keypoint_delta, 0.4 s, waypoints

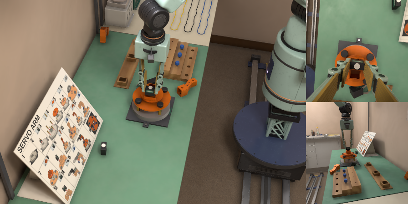R 33 1181 1275, 0 100 0, -98 0 21, 39. Base. Camera 1339, 3 71 71, 100 -4 0

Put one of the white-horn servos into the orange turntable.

R501507501490500502511500498 B500500500
